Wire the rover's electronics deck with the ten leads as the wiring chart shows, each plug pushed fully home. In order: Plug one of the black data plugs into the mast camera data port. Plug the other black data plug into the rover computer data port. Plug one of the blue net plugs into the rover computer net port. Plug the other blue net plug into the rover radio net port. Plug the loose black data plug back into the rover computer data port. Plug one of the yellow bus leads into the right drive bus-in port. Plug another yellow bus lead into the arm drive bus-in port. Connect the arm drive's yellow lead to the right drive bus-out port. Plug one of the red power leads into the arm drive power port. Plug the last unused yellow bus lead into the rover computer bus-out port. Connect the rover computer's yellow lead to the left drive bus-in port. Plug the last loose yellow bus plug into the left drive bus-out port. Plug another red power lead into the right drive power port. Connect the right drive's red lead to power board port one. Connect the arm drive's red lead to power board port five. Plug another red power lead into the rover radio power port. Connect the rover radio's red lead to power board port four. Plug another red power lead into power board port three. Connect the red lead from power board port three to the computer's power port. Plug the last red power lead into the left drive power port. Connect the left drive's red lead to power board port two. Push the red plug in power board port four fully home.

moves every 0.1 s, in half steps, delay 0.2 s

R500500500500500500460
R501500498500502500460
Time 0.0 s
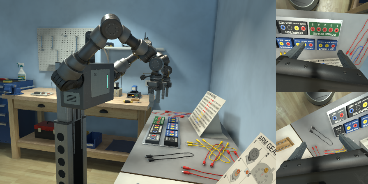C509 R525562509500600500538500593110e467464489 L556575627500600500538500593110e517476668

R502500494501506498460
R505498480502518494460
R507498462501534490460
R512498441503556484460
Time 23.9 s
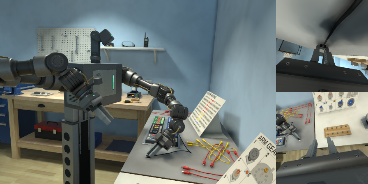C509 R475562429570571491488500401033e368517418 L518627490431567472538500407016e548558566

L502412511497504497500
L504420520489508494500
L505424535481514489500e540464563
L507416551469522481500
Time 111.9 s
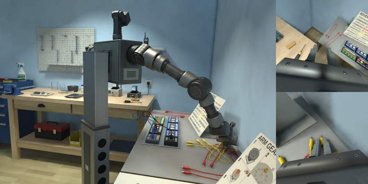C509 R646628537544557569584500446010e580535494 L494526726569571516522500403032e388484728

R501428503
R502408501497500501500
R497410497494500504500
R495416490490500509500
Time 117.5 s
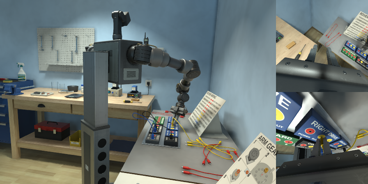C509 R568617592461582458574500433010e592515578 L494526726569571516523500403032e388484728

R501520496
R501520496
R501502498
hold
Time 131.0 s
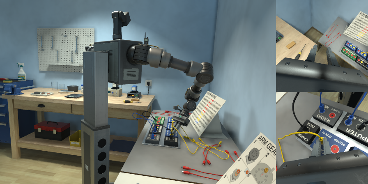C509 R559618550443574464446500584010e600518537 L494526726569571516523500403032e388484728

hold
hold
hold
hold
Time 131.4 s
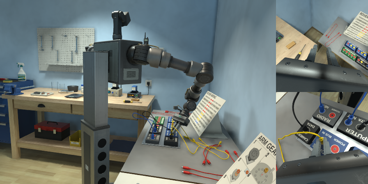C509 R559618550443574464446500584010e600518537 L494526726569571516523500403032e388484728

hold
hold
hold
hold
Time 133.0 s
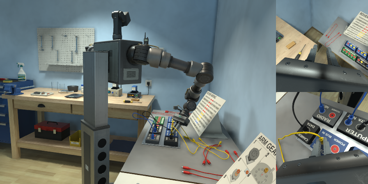C509 R559618550443574464446500584010e600518537 L494526726569571516522500403032e388484728

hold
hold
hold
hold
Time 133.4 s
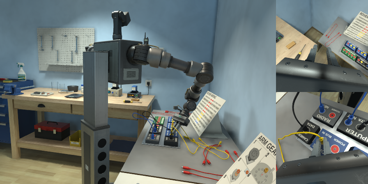C509 R559618550443574464446500584010e600518537 L494526726569571516523500403032e388484728

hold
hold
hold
R500500500500500500500
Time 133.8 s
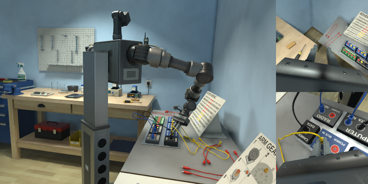C509 R559618550443574464446500584010e600518537 L494526726569571516522500403032e388484728

hold
hold
hold
hold
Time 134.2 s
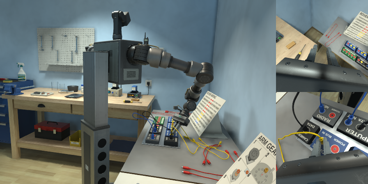C509 R559618550443574464446500584010e600518537 L494526726569571516522500403032e388484728

R500500500500500500519
hold
hold
hold
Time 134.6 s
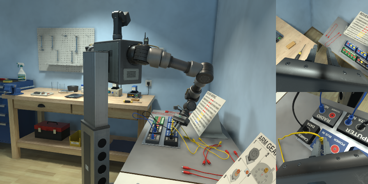C509 R559618550443574464446500584010e600518537 L494526726569571516522500403032e388484728

hold
hold
R504496501
R509490503501500498500
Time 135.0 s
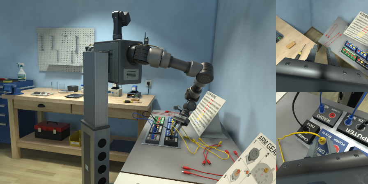C509 R559618550443574464446500584029e600518537 L494526726569571516522500403032e388484728

R521472512
R536452523
R546438531
R549436530
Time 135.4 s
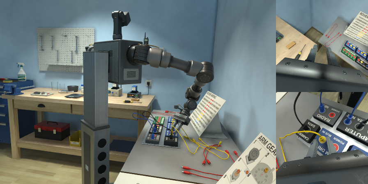C509 R561616551444574464446500584029e600517537 L494526726569571516522500403032e388484728

R537444521
R521452514
R508442503500504500500
R503416492501510498500e504438457
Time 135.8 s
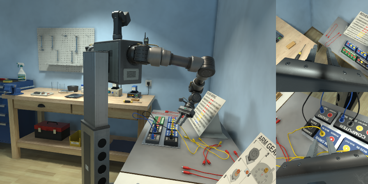C509 R570604557444575464446500584029e602508539 L494526726569571516523500403032e388484728

R513398475503526497500e497412416
R531394454505548498500e482414371
R550426429503570503500e468450343
R567472411502586511500
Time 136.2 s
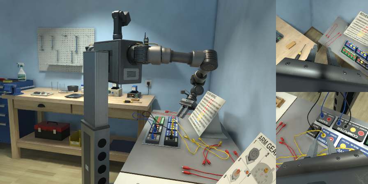C509 R572590556443576469452500588029e602497531 L495526726569571516523500403032e388484728

R568534414500584517500
R559590434498568518500
R540620463497546514500
R520622486497526508500
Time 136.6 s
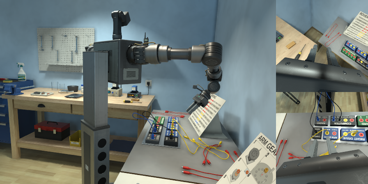C509 R582583542431573503500497600029e596493504 L494525725569571516522500403032e388484728

R507608498499512504500e499584538
R501598498e497582539
R499578496500504500500
R499550496
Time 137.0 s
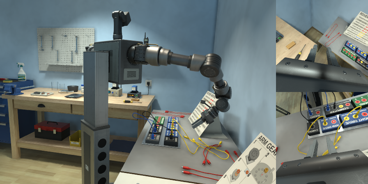C509 R588604537428567517522499597029e597509509 L495526726569571516523500403032e388484728

R500522500
R499508502
hold
hold
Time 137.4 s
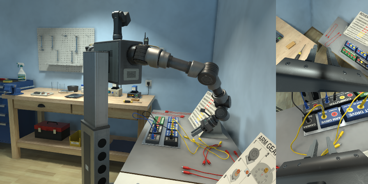C509 R588615537428567519524499597029e596518514 L495525726569571516522500403032e388484728

hold
hold
hold
hold
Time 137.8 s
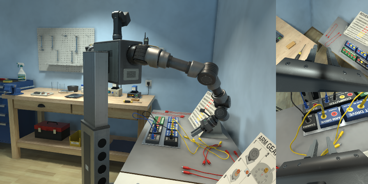C509 R588615537428567518524499597029e596518514 L494526726569571516522500403032e388484728

hold
hold
hold
hold
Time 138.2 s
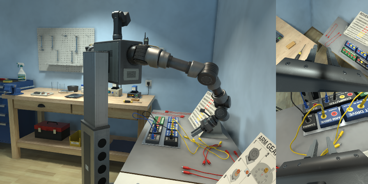C509 R588615537429567518524499597029e596518514 L494526726569571516522500403032e388484728

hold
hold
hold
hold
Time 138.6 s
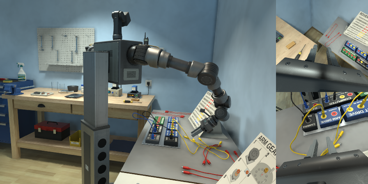C509 R588615537428567518524499597029e596518514 L494526726569571516523500403032e388484728

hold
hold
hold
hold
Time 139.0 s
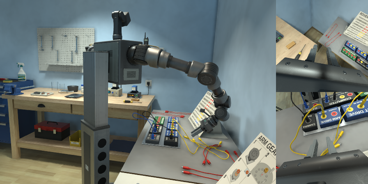C509 R588615537429567518524499597029e596518514 L494526726569571516523500403032e388484728

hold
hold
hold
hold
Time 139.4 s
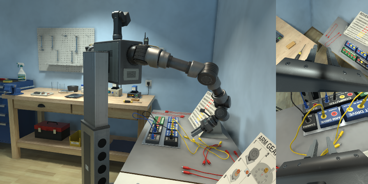C509 R588615537428567518524499597029e596518514 L494526726569571516523500403032e388484728

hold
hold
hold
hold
